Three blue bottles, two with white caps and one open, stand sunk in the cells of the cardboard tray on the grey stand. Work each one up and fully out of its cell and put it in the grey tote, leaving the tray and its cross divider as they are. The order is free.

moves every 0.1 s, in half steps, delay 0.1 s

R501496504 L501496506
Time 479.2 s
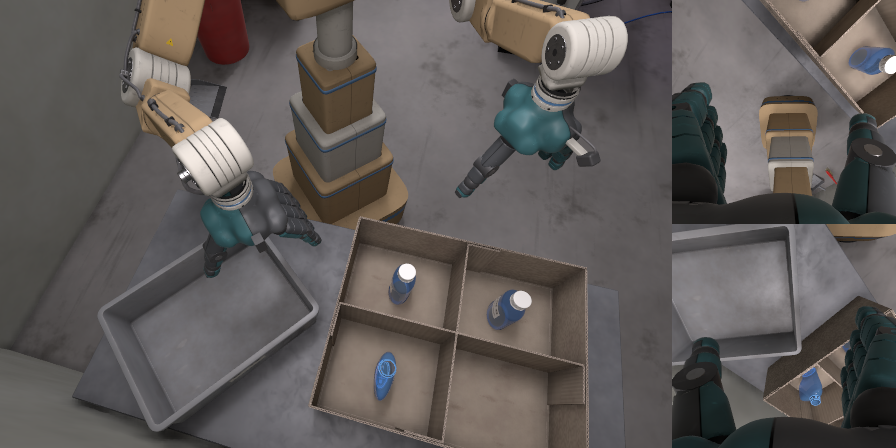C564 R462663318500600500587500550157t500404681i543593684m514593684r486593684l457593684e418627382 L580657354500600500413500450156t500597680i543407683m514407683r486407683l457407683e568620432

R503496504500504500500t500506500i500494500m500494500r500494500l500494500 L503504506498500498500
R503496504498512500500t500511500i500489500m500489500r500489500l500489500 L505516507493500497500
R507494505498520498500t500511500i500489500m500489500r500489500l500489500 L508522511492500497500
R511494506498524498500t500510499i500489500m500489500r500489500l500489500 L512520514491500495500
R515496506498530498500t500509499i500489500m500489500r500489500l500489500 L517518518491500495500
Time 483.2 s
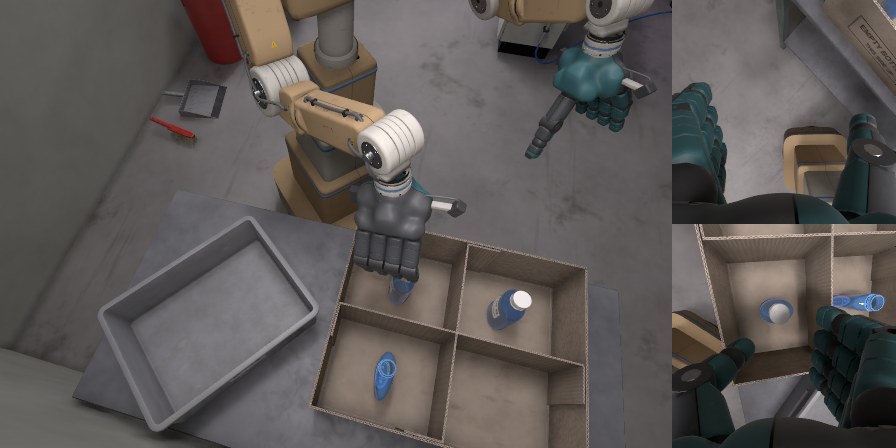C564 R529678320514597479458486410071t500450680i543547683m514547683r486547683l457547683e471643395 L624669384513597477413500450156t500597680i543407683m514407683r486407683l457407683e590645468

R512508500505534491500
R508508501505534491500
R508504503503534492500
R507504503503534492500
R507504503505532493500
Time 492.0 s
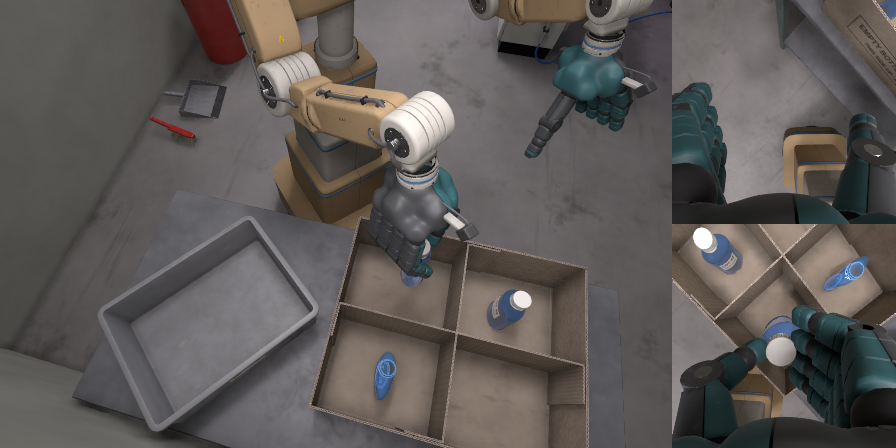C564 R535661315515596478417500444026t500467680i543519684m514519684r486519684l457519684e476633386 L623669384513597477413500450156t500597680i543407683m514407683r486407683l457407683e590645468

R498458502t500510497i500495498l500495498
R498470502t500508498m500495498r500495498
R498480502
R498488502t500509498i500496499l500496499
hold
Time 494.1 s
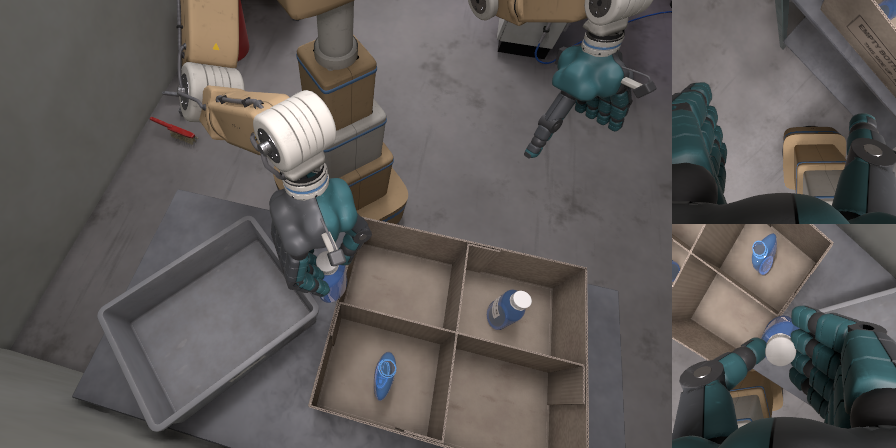C564 R489653304507597476405499468027t500466680i543519683m514519683r486519683l457519683e437628377 L623669384513597477413500450156t500597680i543407683m514407683r486407683l457407683e590645468

R413498489500514502500
R413500489500514502500
R414502491500516502500
R414504491498516502500
R414506492498514502500
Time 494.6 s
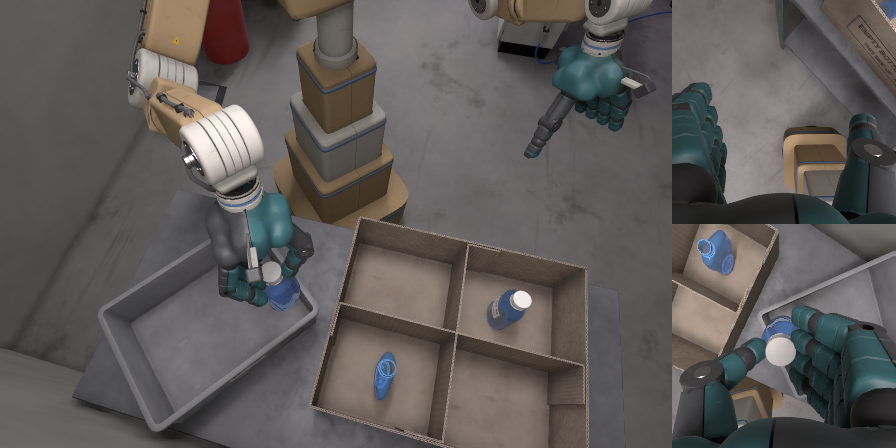C564 R465654300503597476402498481027t500466680i543519683m514519683r486519683l457519683e417622379 L623669384513597477413500450156t500597680i543407683m514407683r486407683l457407683e590645468

R414506492500514502500
R414508492500514500500
R414510494500514500500
R415514496500514502500t500510498m500495498
R417514496498514502500t500509498r500496499
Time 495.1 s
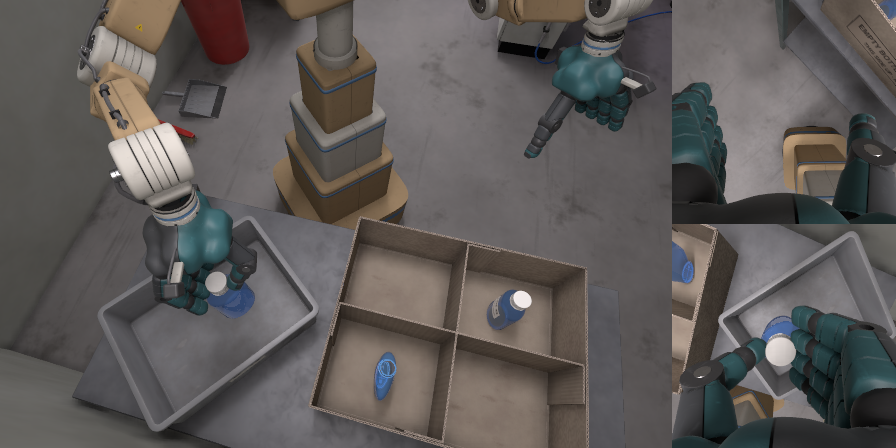C564 R442658297499597476400497494027t500466680i543519683m514519683r486519683l457519683e402615383 L623669384513597477413500450156t500597680i543407683m514407683r486407683l457407683e590645468

R419518498498514502500
R419524498498514502500t500510498
R419530500500514502500
R421536500500514502500
R425542499498514502500t500511497i500495498m500494497r500495498l500495498
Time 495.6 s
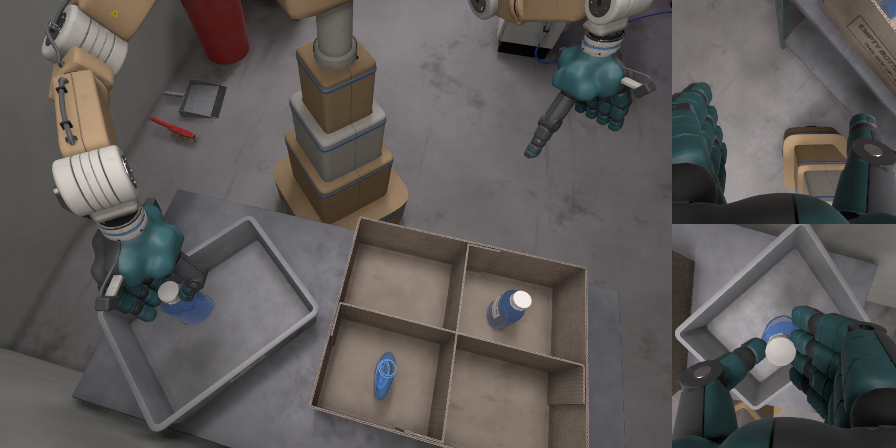C564 R419666295494597477400496507027t500466680i543519683m514519683r486519683l457519683e392611389 L623669384513597477413500450156t500597680i543407683m514407683r486407683l457407683e590645468

R433548500498514502500t500510498m500494498
R440554503500514502500t500511497
R452558505500514502500t500513497m500493498
R464558505498512502500i500494498r500494498l500494498
R477552505498510502500
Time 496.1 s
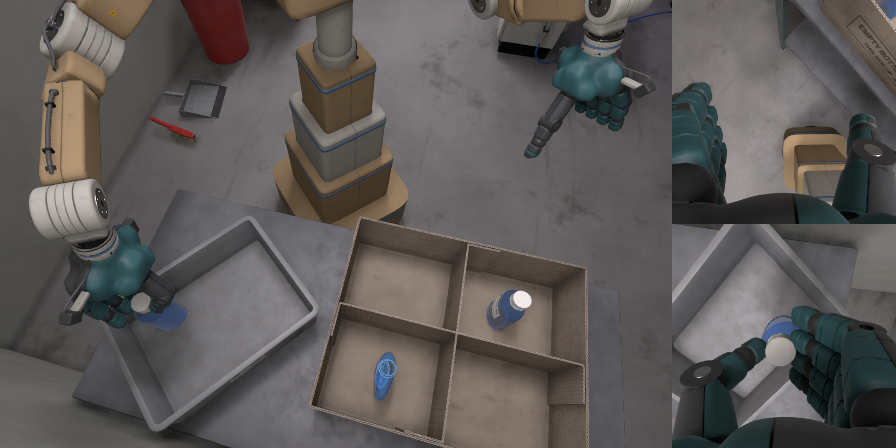C564 R403681295491597479402495520027t500466680i543519683m514519683r486519683l457519683e392615391 L623669384513597477413500450156t500597680i543407683m514407683r486407683l457407683e591645468

R485546506498508500500
R491538505498508500500
R495530505498506502500
R498518502498504502500
R501512504
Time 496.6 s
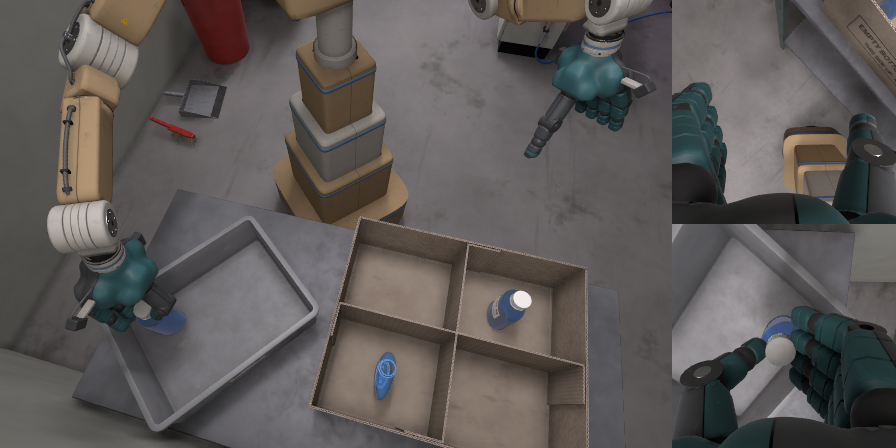C564 R399693295489597479404494527026t500467680i543519683m514519683r486519683l457519683e396620392 L623669384513597477413500450156t500597680i543407683m514407683r486407683l457407683e591645468

R499504504500502500500t500509498i500496499m500495498r500496499l500496499
hold
hold
hold
R501494504
hold
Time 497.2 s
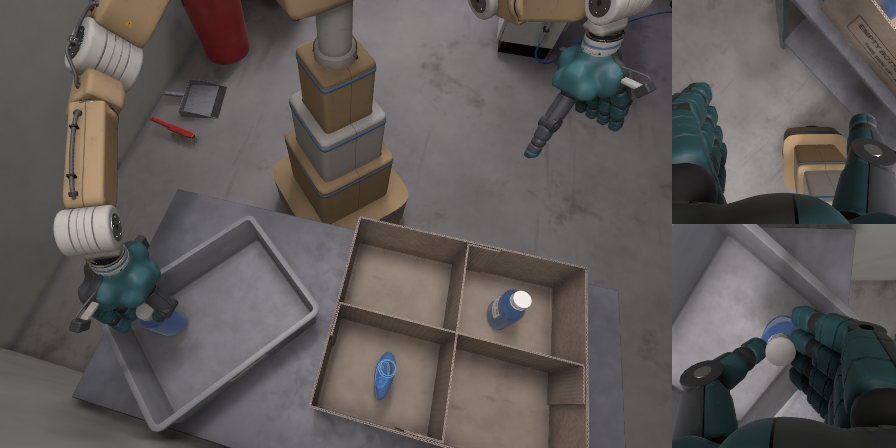C564 R399695295488597479404494528027t500466680i543519683m514519683r486519683l457519683e396620392 L623669384513597477413500450156t500597680i543407683m514407683r486407683l457407683e591645468

R503492506
hold
hold
hold
R502498502
R504500499
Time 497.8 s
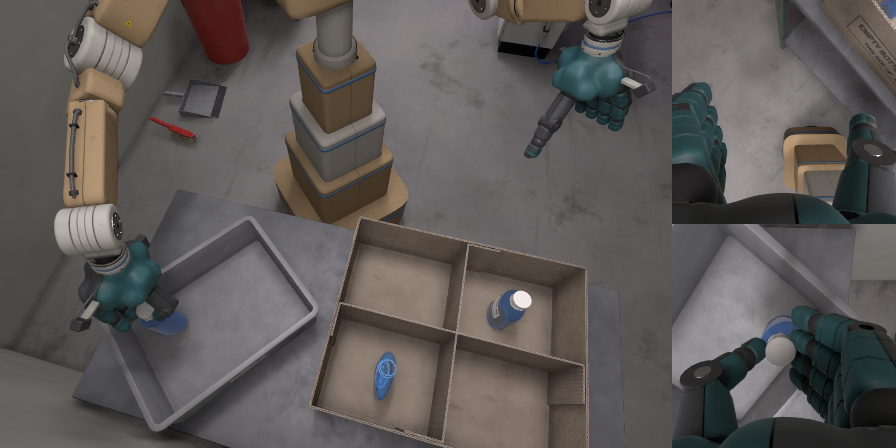C564 R399695295488597479404494528027t500466680i543519683m514519683r486519683l457519683e396620392 L623669384513597477413500450156t500597680i543407683m514407683r486407683l457407683e590645468

R506504499
R506504499
R506504499
R506502497
R504504497
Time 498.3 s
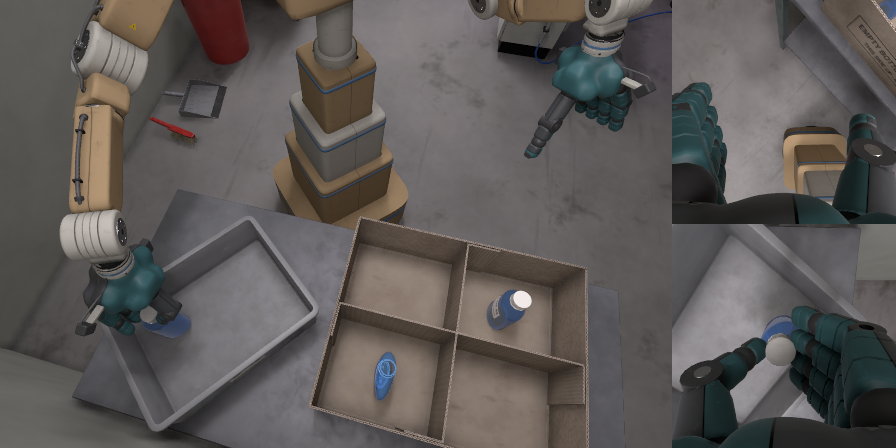C564 R400697294488597479404495528027t500466680i543519683m514519683r486519683l457519683e399622390 L623669384513597477413500450156t500597680i543407683m514407683r486407683l457407683e590645468

R502504502
R501502504
R503500504
R503500504
R501500504
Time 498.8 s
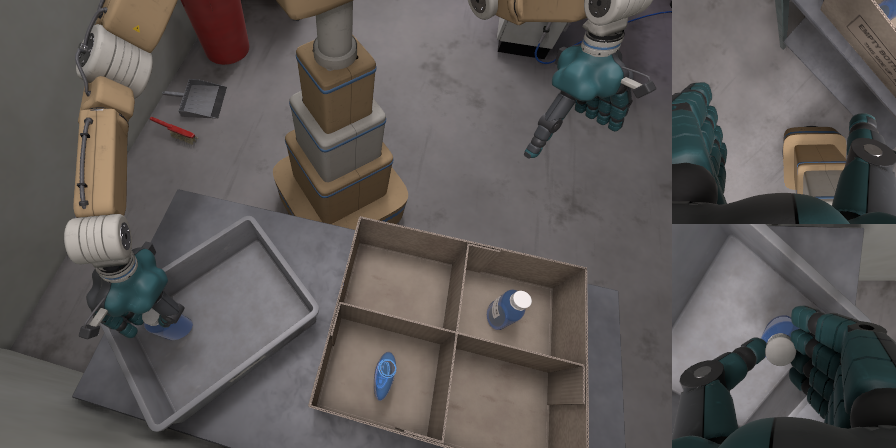C564 R401699293488597479404495528027t500466680i543519683m514519683r486519683l457519683e400623390 L623669384513597477413500450156t500597680i543407683m514407683r486407683l457407683e590645468

R501498504
R501498504
R501500504
R501496504m500494498
Rt500511497i500495498m500493497l500495498
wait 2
Rr500495499
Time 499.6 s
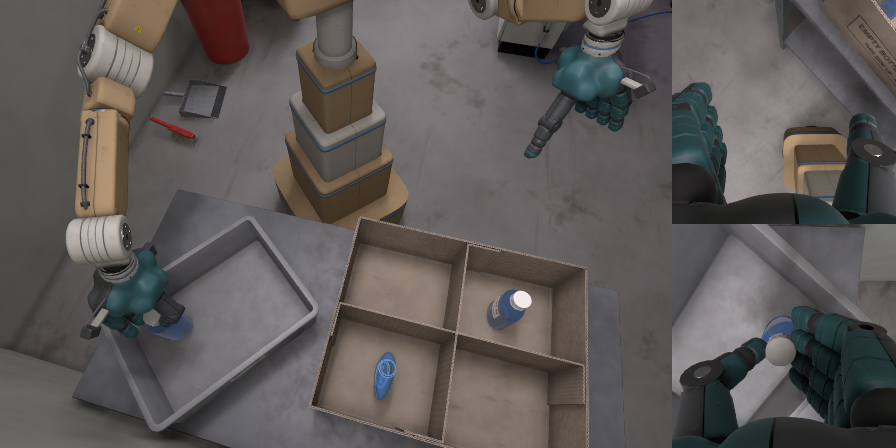C564 R401699293488597479404495528028t500466680i543519683m514519683r486519683l457519683e400623390 L623669384513597477413500450156t500597680i543407683m514407683r486407683l457407683e590645468

hold
Rm500494498
Rt500505499i500498499m500497499r500498499l500498499
Rt500499500i500501500m500501500r500501500l500501500
hold
Rt500498500i500502500m500502500r500502500l500502500
Rt500498500i500502500m500502500r500502500l500502500
Rt500496500i500503500m500503500r500503500l500503500
Rt500490500i500514500m500514500r500515500l500514500
Rt500485500i500518500m500518500r500519500l500518500
Rt500488500i500518500m500518500r500518500l500518500
Rt500493500
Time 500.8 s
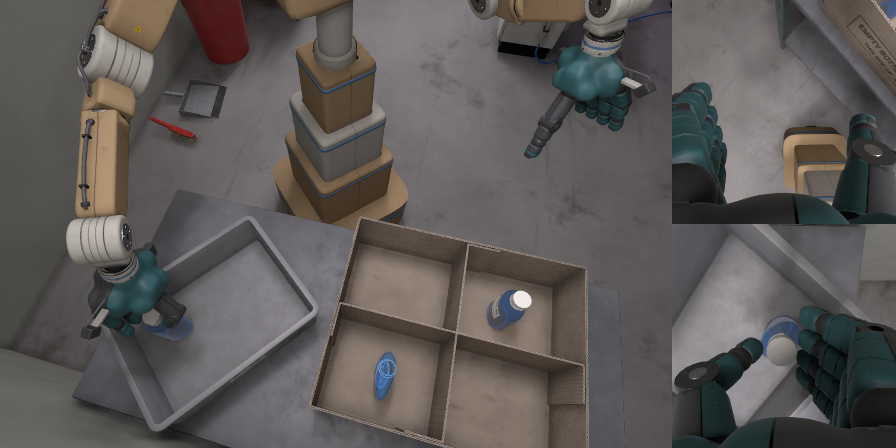C564 R401699293488597479404495528053t500456680i543535684m514535684r486535684l457535684e400623390 L623669384513597477413500450156t500597680i543407683m514407683r486407683l457407683e590645468

Rt500499500
Rt500502500
hold
hold
R501486504
R501476504
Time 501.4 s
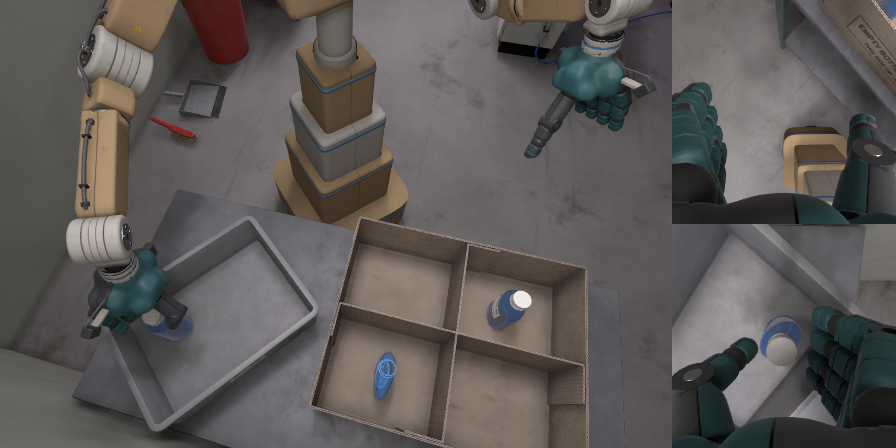C564 R401699293488597479404494528063t500454680i543542684m514542684r486542684l457542684e400623390 L623669384513597477413500450156t500597680i543407683m514407683r486407683l457407683e590645468

R501462504
R501450504
R505434503
R510422502
R524412500498494500500
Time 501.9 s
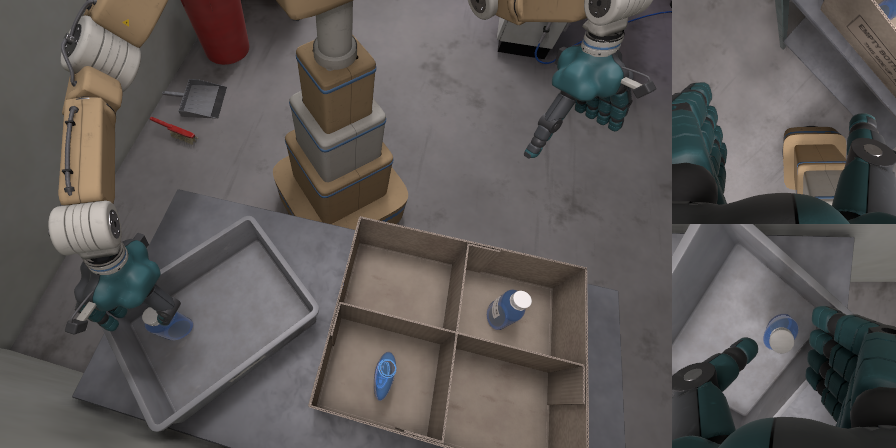C564 R402685293488597478404494528063t500454680i543542684m514542684r486542684l457542684e395617390 L623669384513597477413500450156t500597680i543407683m514407683r486407683l457407683e590645468

R540410498496488499500
R556416498496486499500
R568424494495486497500
R578434493495486497500
R584442492496484499500
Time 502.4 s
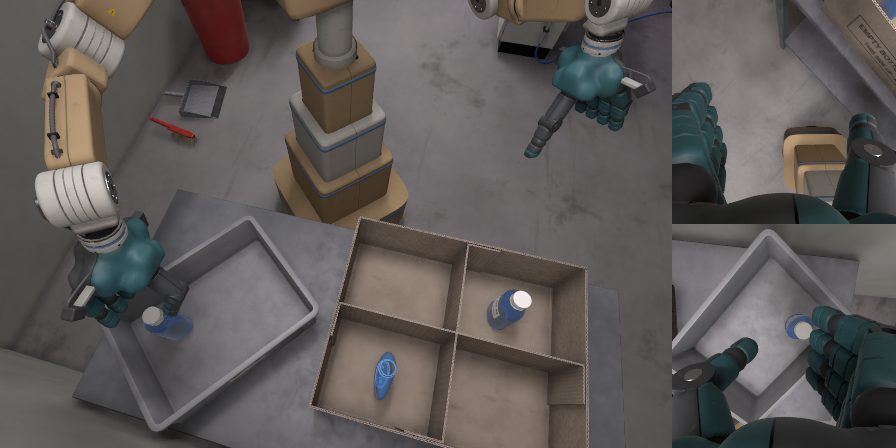C564 R417665291492596473401497516063t500454680i543542684m514542684r486542684l457542684e394611387 L623669384513597477413500450156t500597680i543407683m514407683r486407683l457407683e591645468

R590450493496484499500
R594456492493486497500
R594464494493486497500
R597468498496484499500
R599470498496484499500
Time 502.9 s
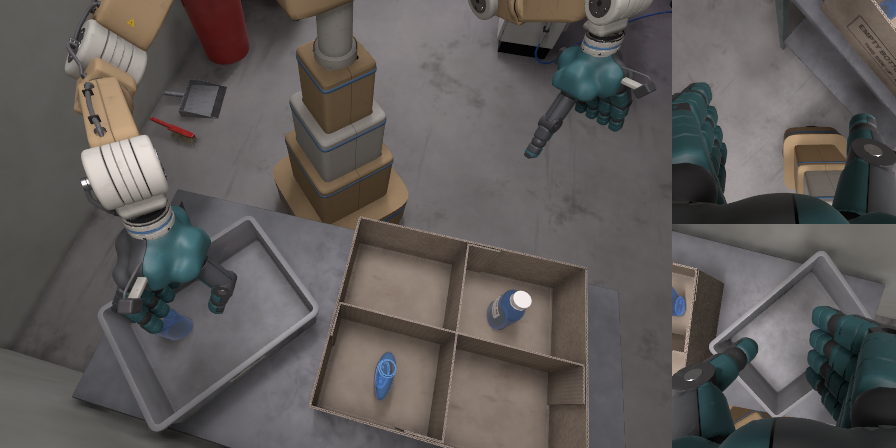C564 R442654289497595468400498502063t500454680i543542684m514542684r486542684l457542684e406616380 L623669384513597477413500450156t500597680i543407683m514407683r486407683l457407683e590645468

R599472500493484497500
R597476500493486497500
R597476502494486499500
R599478502494484499500
R600480503494484499500
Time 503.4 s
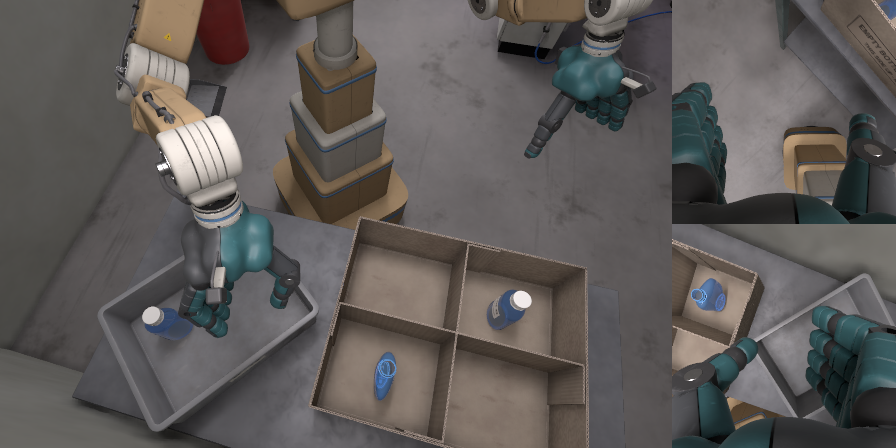C564 R469649287504593463401499488063t500454680i543542684m514542684r486542684l457542684e425621375 L623669384513597477413500450156t500597680i543407683m514407683r486407683l457407683e590645468

R600482505496486499500
R600482505493486497500
R598484506493486497500
R598484508493484497500
R598484510494484499500
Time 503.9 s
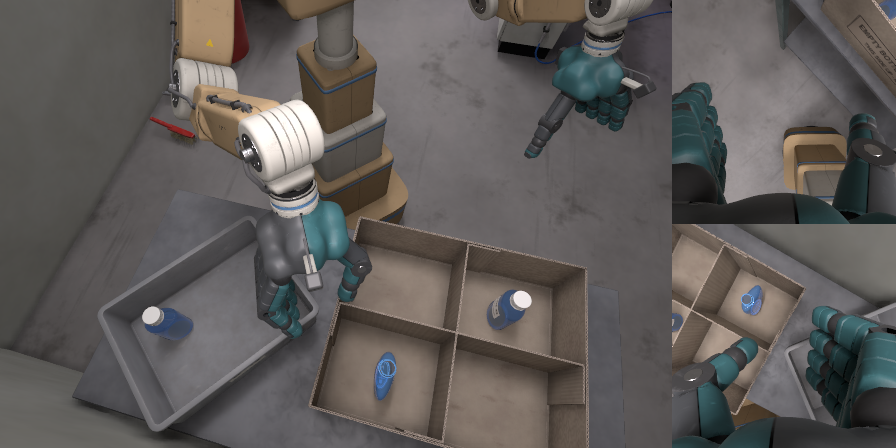C564 R496645288511591459403500474063t500454680i543542684m514542684r486542684l457542684e445625373 L623669384513597477413500450156t500597680i543407683m514407683r486407683l457407683e590645468

R598484510494486499500
R601484511493486497500
R599486514493484497500
R597490516494484499500
R597490516494486499500
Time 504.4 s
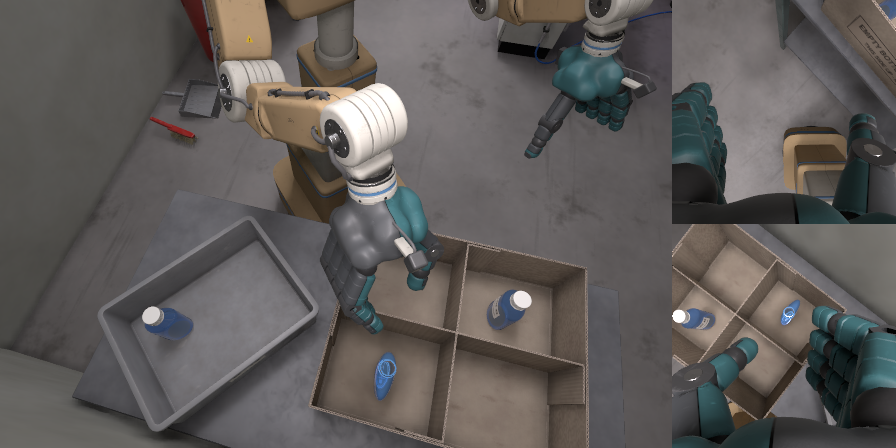C564 R523643290517589457408499461063t500454680i543542684m514542684r486542684l457542684e466624375 L623669384513597477413500450156t500597680i543407683m514407683r486407683l457407683e590645468

R598490518493486497500
R596490520493486497500
R596492522493486497500
R596492522493484497500
R595492524493484497500
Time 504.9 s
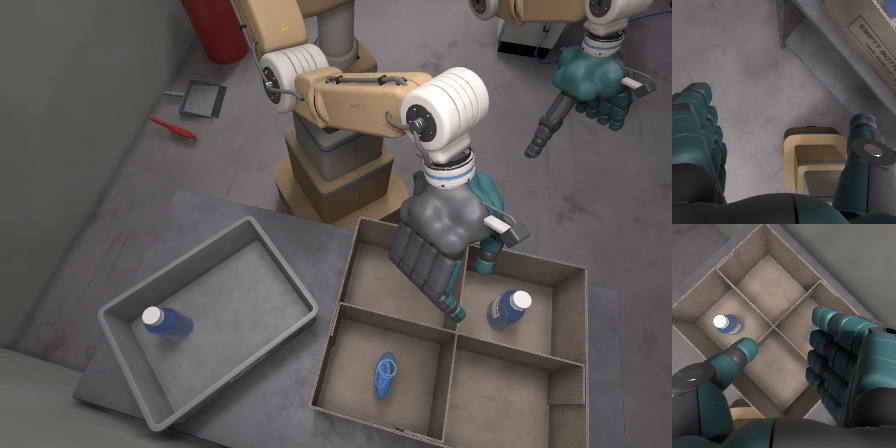C564 R550641294525586455414498448063t500454680i543542684m514542684r486542684l457542684e484621379 L623669384513597477413500450156t500597680i543407683m514407683r486407683l457407683e590645468

R595490526493484497500
R593492529493486497500
R592494531493486497500
R583494528493486497500
R573494526496488499500
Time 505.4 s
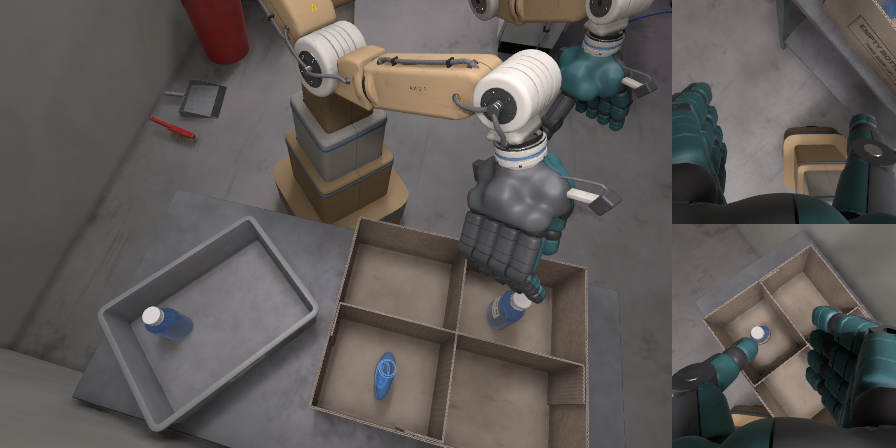C564 R576640301532583455422496437063t500454680i543542684m514542684r486542684l457542684e498616385 L623669384513597477413500450156t500597680i543407683m514407683r486407683l457407683e590645468

R556496522496490499500
R543496520495492497500
R529496516497494496500
R516494510
R505496505
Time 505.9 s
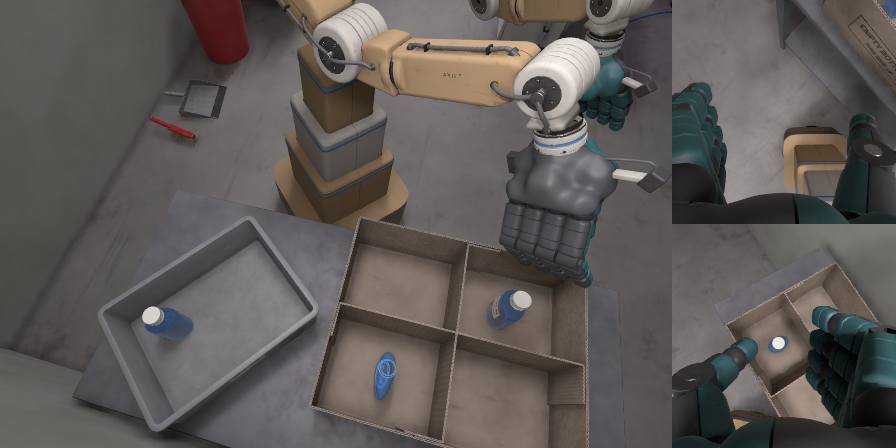C564 R588640305536582455426495433063t500454680i543542684m514542684r486542684l457542684e504612387 L623669384513597477413500450156t500597680i543407683m514407683r486407683l457407683e590645468

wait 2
R494496503
hold
R494502503e503490493 L496502503e503500492
R496514503e503502493 L496514503e503512492
R496528503e505514493 L496526501e505524491
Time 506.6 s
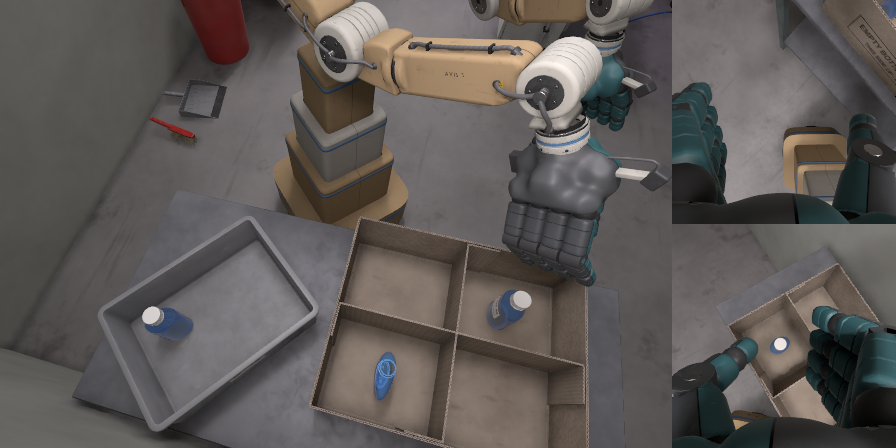C564 R589641305536582455426495433063t500454680i543542684m514542684r486542684l457542684e504613387 L623670384513597477413500450156t500597680i543407683m514407683r486407683l457407683e590647468

R496538503e503524493 L498536500e503532492
R496544503e503530493 L498544500e501538494
R496548503e503532495 L496548503e501540496
R494542503e503530493 L496542503e501538494
R494536503e503528493 L496536501e503536492
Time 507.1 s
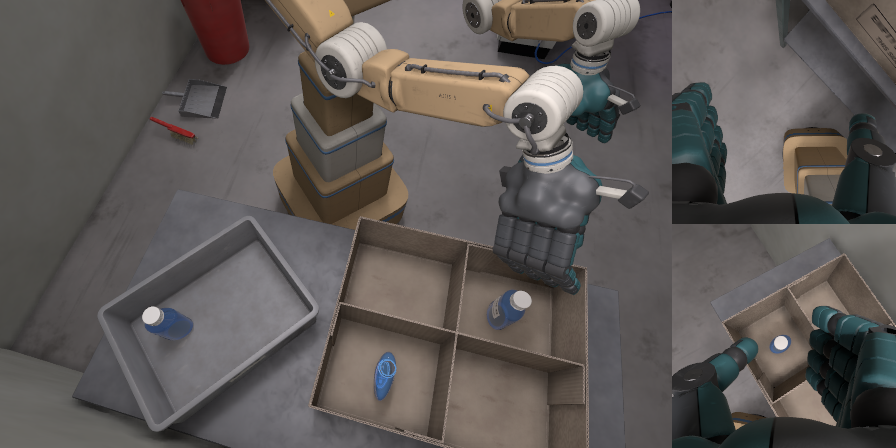C564 R589653305536582455426495433063t500454680i543542684m514542684r486542684l457542684e504625388 L623682384512597477413499450156t500597680i543407683m514407683r486407683l457407683e589658469

R494536503e503528492 L496536501e505536491
R496540503e505528491 L496538501e505536491
R496540501e505528491 L498538500e505536493
R496538503e503528493 L498538502e505536493
R496538503e503528493 L496538503e503536493
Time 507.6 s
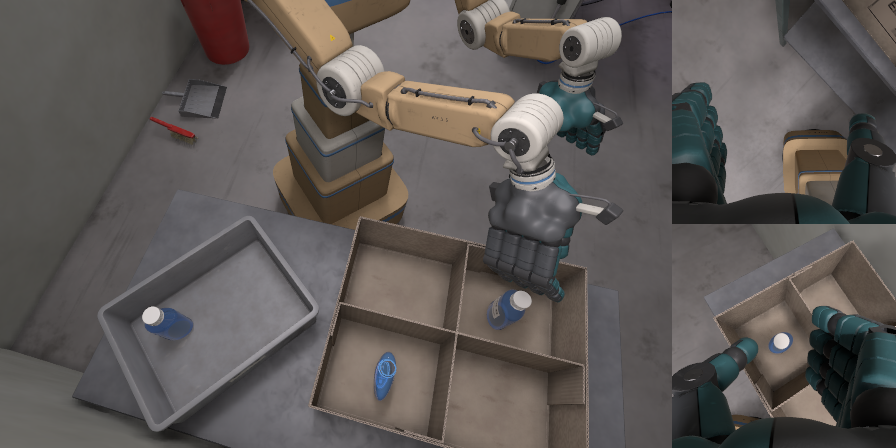C564 R589664305536582455426495433063t500454680i543542684m514542684r486542684l457542684e504636387 L623693384512597477413499450156t500597680i543407683m514407683r486407683l457407683e590669468

R496534503e505526493 L496536503e503536492
R496536503e503528492 L496536501e505536491
R496538503e503530492 L498538500e505536491
R494538503e503530493 L498536500e505536491
R496534503e503528492 L498534502e505536491
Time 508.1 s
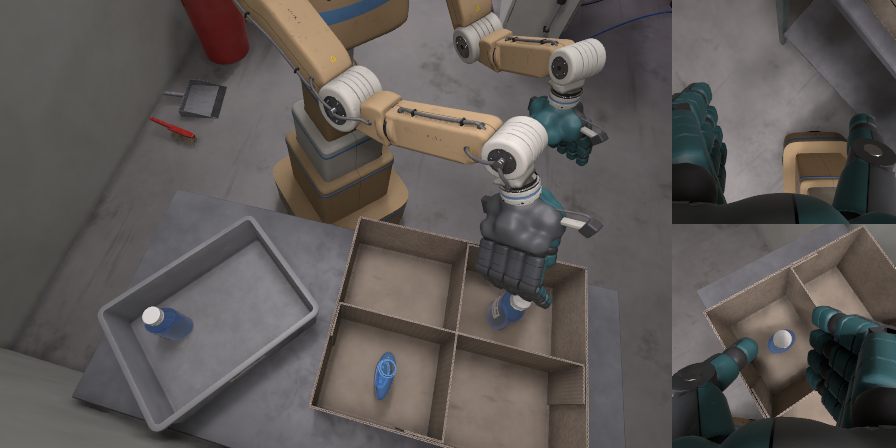C564 R589676305536582455426495433063t500454680i543542684m514542684r486542684l457542684e504648387 L623705384512597477413499450156t500597680i543407683m514407683r486407683l457407683e590681468

R496534503e505528491 L496534503e505536491
R496528503e505528491 L496530501e507534491
R496518503e504520489 L498520500e508528489
hold
hold
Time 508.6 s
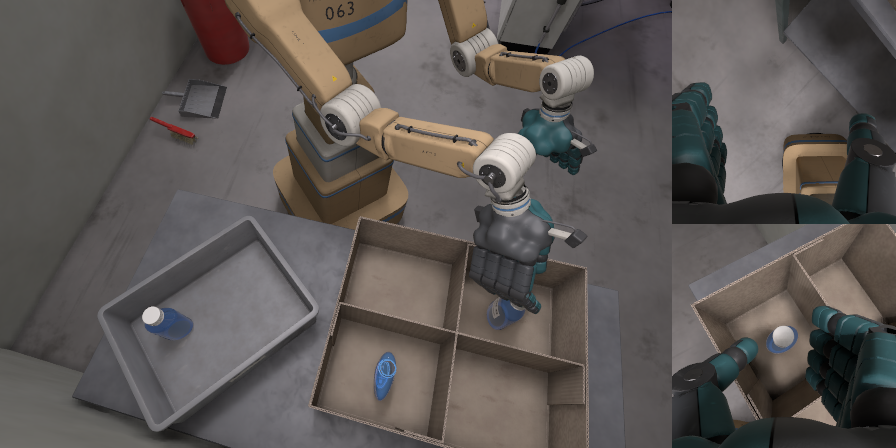C564 R589684305536582455426495433063t500454680i543542684m514542684r486542684l457542684e505657387 L623713384513597477413499450156t500597680i543407683m514407683r486407683l457407683e591689468

R496494503
hold
hold
R498502500t500501500i500498500m500498500r500498500l500498500
R498504498i500499500m500499500r500499500l500499500
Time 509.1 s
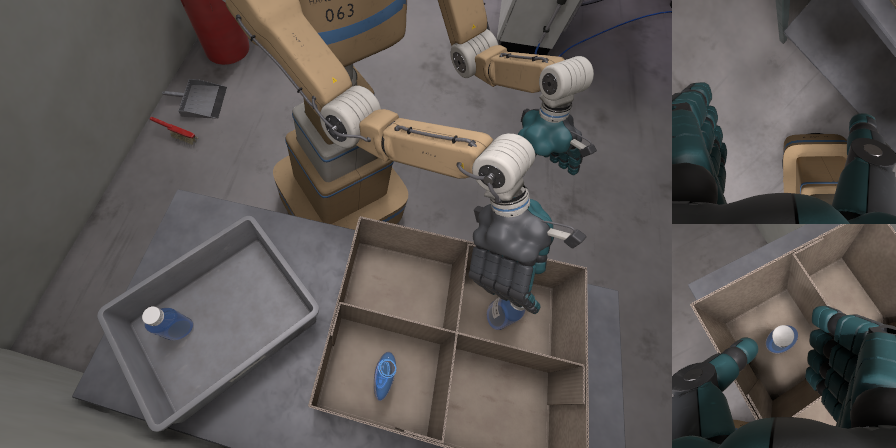C564 R589684305536582455426495433063t500454680i543542684m514542684r486542684l457542684e505657387 L623713384513597477413499450156t500597680i543407683m514407683r486407683l457407683e591689468

R497510496t500505500i500498500m500498500r500498500l500498500
R497516496t500502500i500498500m500498500r500498500l500498500
R499520494t500502500i500499500m500499500r500499500l500499500
R499524494t500507499i500496499m500496499r500496499l500496499
R501526492t500502500i500499500m500499500r500499500l500499500
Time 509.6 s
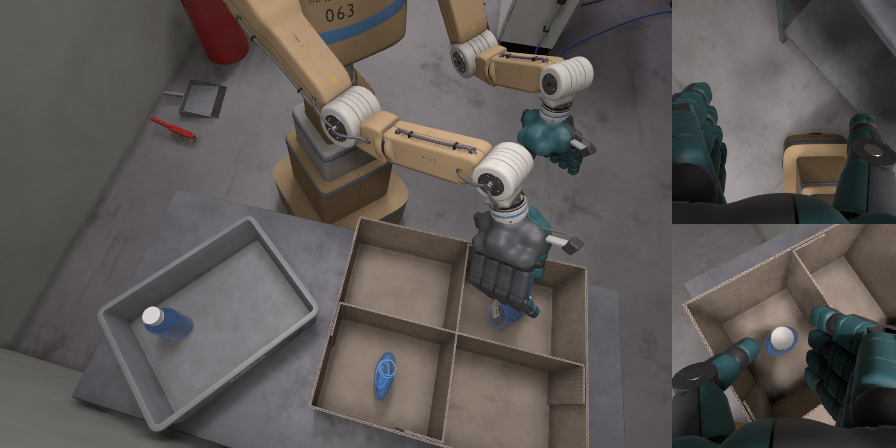C564 R589688303536582455426495433059t500456680i543540684m514540684r486540684l457540684e505656386 L623713384513597477413499450156t500597680i543407683m514407683r486407683l457407683e591689468

R501528492t500507499i500497500m500497500r500497500l500497500
R501524492t500500501i500501500m500501500r500501500l500501500
R499524494i500499500m500499500r500499500l500499500
R497522496
R497518496t500499500
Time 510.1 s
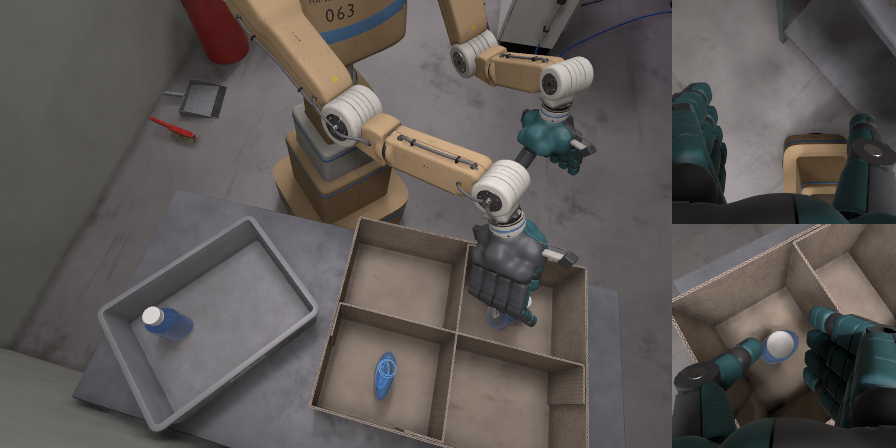C564 R591696301536582455426495433054t500459680i543539683m514539683r486539683l457539683e505655386 L623713384513597477413499450156t500597680i543407683m514407683r486407683l457407683e591689468

R497510496
R498506500
R496500503500498500500
hold
hold
